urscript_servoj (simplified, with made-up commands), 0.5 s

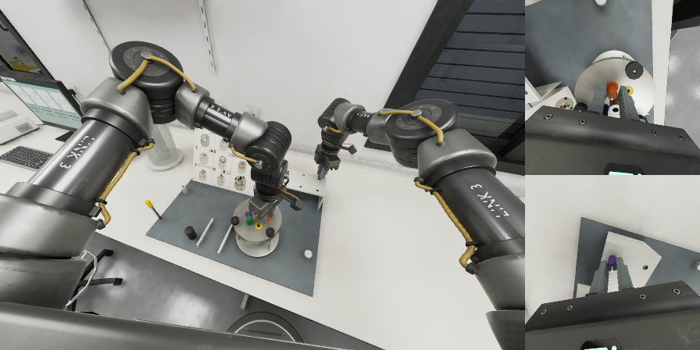R joints 97 4 -128 47 -65 30 31, 677 -186 150, 0 0 -100, -96 -29 0, 16. L joints 107 0 -114 110 -62 9 -111, 430 23 182, 0 0 -100, -78 63 0, 23. Torso joints 886. Base. Camera 131 8 684, 69 7 -72, 10 -99 0
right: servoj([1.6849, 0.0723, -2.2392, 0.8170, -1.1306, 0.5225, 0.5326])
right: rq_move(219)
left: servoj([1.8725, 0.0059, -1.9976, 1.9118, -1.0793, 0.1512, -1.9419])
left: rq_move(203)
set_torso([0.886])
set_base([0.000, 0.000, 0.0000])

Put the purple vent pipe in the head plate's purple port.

right: servoj([1.7656, 0.0753, -2.2271, 0.8373, -1.1951, 0.5660, 0.5141])
right: rq_move(254)
left: servoj([1.8721, 0.0052, -1.9981, 1.9087, -1.0792, 0.1527, -1.9440])
set_base([0.000, 0.000, -0.0003])
